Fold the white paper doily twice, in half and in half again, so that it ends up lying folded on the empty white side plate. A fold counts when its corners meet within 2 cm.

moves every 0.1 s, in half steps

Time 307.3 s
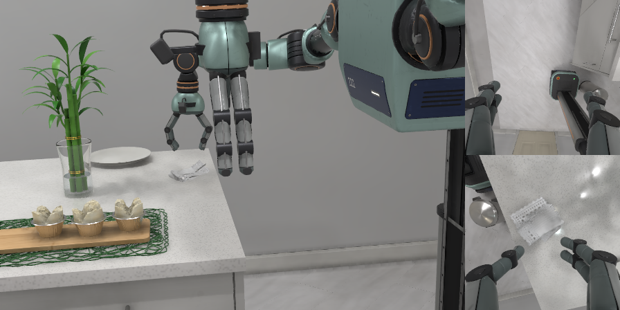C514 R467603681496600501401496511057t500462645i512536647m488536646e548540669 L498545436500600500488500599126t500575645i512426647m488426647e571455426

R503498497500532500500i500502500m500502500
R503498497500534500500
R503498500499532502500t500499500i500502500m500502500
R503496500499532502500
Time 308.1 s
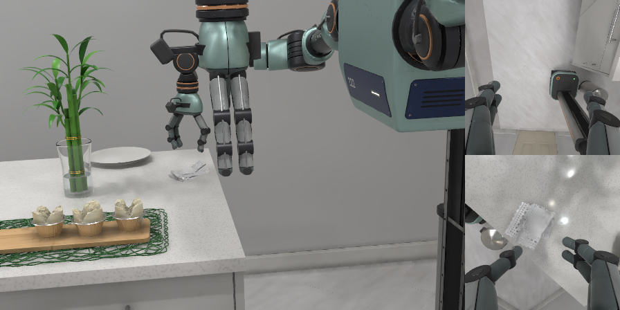C514 R467603681497600502417496556062t500459645i512539647m488539646e548541669 L498545436500600500488500599126t500575645i512426647m488426647e571455426

hold
hold
R504504480514500501500t500502500i500499500m500499500
R503510461530502504500t500503500i500498500m500498500
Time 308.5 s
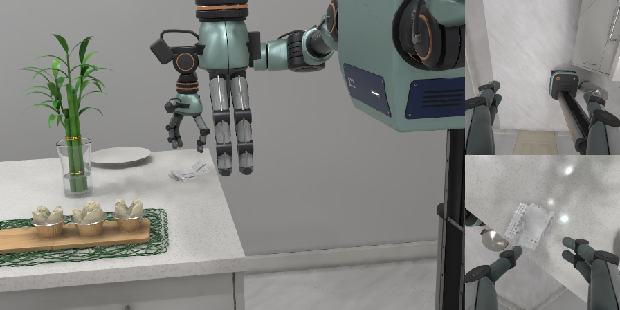C514 R467603680497600506419494558062t500460645i512539647m488539646e548541669 L498545436500600500488500599126t500575645i512426647m488426647e571455426

R505510453536502506500i500497500m500497500
R505506453535502510500t500503500
R507504457533500516500t500506500i500495500m500495500
R509506461531498520500t500501500i500499500m500499500
